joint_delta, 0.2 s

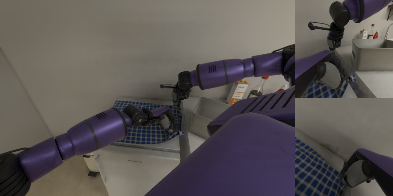R joints -42 101 22 114 47 -66 98, 641 -756 76, 0 0 -100, 65 -76 0, 0, tips 27 71 216, 29 95 217, 11 79 110, -17 75 98, -39 74 89. L joints 71 -19 -94 67 -103 31 -140, 458 -553 88, -46 -40 -80, -56 82 -9, 0, tips 26 -69 216, 29 -95 218, 12 -79 110, -18 -75 98, -39 -73 89. Torso joints 523. Head -38 34. Camera 112 -55 728, 65 -51 -57, -61 -79 1

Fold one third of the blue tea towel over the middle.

R521498501499515488474500t503526490i504477490m500499500r500500500l501499501 L508501508502508506506500t503473490i504525490m500500501r500500499l501500500 E500499
